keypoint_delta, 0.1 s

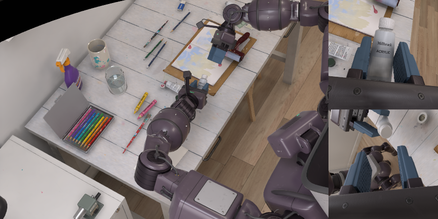R 37 1469 1251, -44 58 -68, -27 64 72, 40. L -23 1523 1164, 38 37 85, 92 -4 -40, 35. Camera 1683, -8 81 57, 99 10 0

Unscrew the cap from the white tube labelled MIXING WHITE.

R488516479500500501499500501 L496495505520494484535491492
